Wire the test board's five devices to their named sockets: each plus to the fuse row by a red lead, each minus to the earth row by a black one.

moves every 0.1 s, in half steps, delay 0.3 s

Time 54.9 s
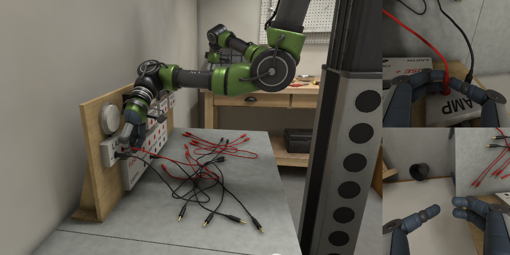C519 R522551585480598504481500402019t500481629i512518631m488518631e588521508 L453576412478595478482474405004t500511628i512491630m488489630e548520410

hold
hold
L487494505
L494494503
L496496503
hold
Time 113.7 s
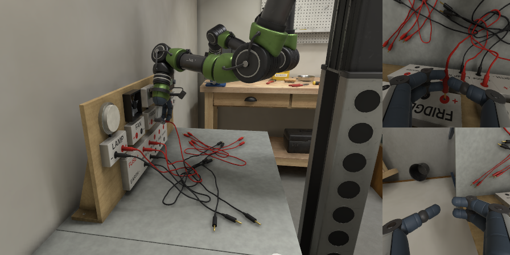C519 R521551585480598504481500402019t500481629i512518631m488518631e588521508 L471574472501598518477517404004t500511628i512490630m488489630e540516423

hold
L494500499
L494500499
L492498500
L492498500
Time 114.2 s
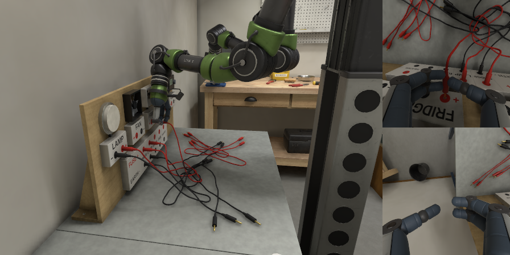C519 R521551585480598504481500402019t500481629i512518631m488518631e588521508 L470575473501598518477517404004t500510628i512490630m488489630e539516424

L492498500
L502498498
hold
hold
hold
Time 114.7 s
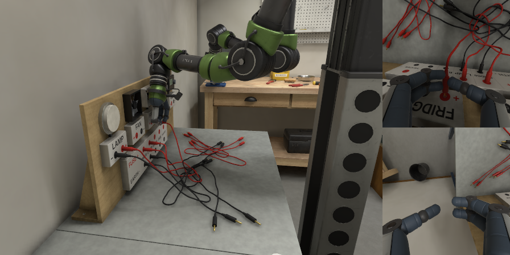C519 R521551585480598504481500402019t500481629i512518631m488518631e588521508 L469575473501598517477517404004t500510628i512490630m488489630e538515425

hold
hold
Lt500489493i500510495m500510495
L496500499t500485490i500513493m500514493
L492498500t500484489i500513492
L486498501500500502500m500514492
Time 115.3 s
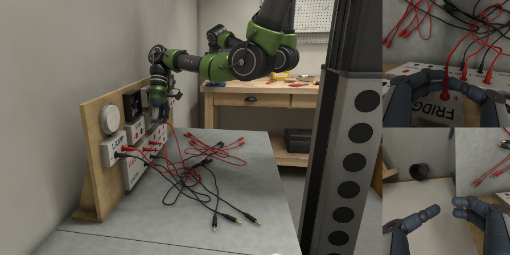C519 R521551585480598504481500402019t500481629i512518631m488518631e588521508 L469575473501598518477517404004t500510628i512490630m488489630e539515424

L484496501501500504500
L480496502501500506500
L482498501501500506500
L480498504502498508500
L476496505
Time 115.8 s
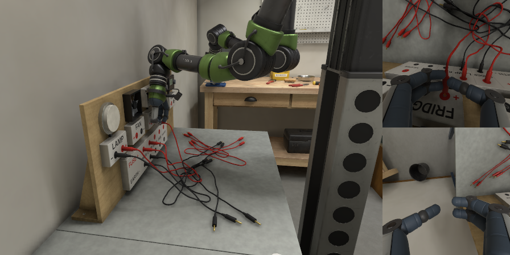C519 R522551585480598504481500402019t500481629i512518631m488518631e588521508 L468575473500598518476517404003t500510627i512490630m488489630e538515425

L470496504
L468496504
L468496504
hold
hold
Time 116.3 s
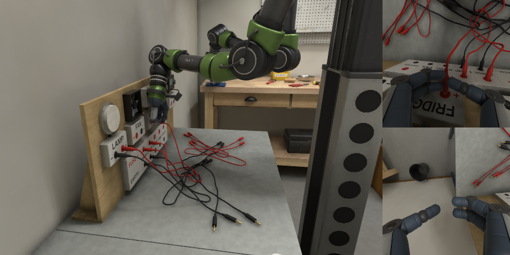C519 R522551585480598504481500402019t500481629i512518631m488518631e588521508 L467575473498598518476517404003t500509627i512490630m488489630e538515425

L480494502
L488492502
L492492502
L492494500
L486494501
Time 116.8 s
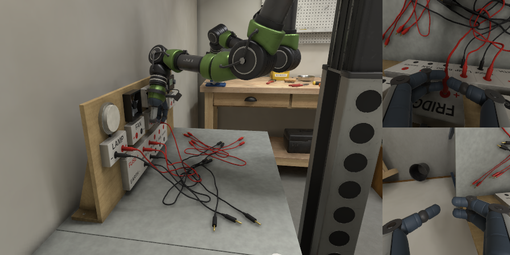C519 R522551585480598504481500402019t500481629i512518631m488518631e588521508 L467575473497598518476517404003t500509627i512490630m488489631e538515425

L480494502
L474494505
L470494504
L470494504
hold
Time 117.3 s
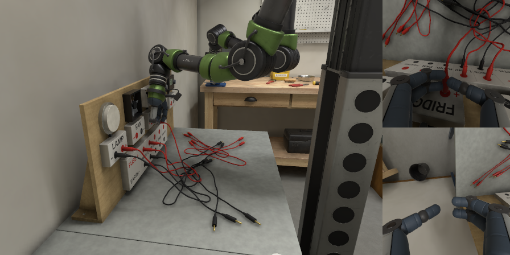C519 R522551585480598504481500402019t500481629i512518631m488518631e588521508 L467575474498598518476517404003t500509627i512490630m488489631e538515425

hold
hold
hold
R494508471500512498500 L490496502t500492495i500507497m500508496
R489516441500526498500 L500496500t500500499i500501500m500501500
R483528403499542496500 L502496500t500501500i500499500m500499500
